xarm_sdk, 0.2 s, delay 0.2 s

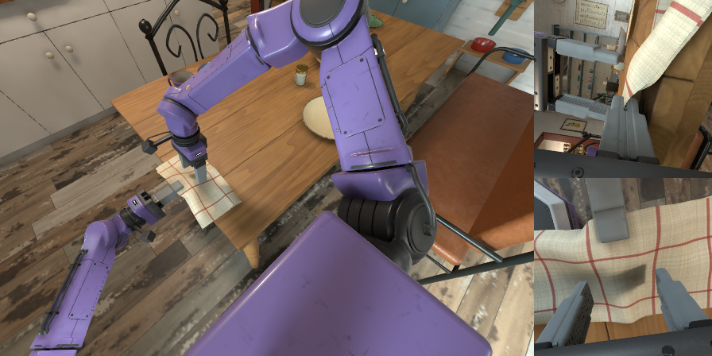R 510 -145 816, 0 16 -99, 100 0 0, 67. L 511 -84 792, 0 -100 0, 0 0 -100, 2. Camera 101 -49 1334, 39 -38 -84, -69 -72 0
right.set_servo_cartesian([510.1, -144.7, 815.7, 179.8, -9.1, 90.2])
right.set_gripper_position(609)
left.set_servo_cartesian([511.0, -84.2, 792.2, -90.0, 0.0, -179.9])
left.set_gripper_position(18)

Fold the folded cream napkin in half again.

right.set_servo_cartesian([510.4, -169.2, 841.0, 180.0, -20.9, 90.2])
right.set_gripper_position(636)
left.set_servo_cartesian([510.8, -93.0, 816.1, -90.0, -0.1, -180.0])
left.set_gripper_position(0)
